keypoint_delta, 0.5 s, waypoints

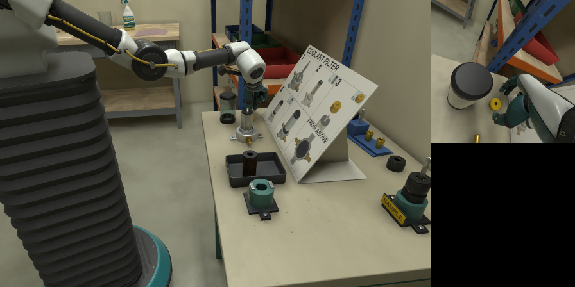R 122 446 977, 0 100 0, 30 0 96, 51, tips 15 14 124, 24 79 126, 6 80 126, -10 40 66, -22 39 60. Base. Camera 491, -1 52 86, 100 2 0

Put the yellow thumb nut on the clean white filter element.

R500530499498500501498500501t500499500i500500500m500501500r500500500l500500500 B500500500
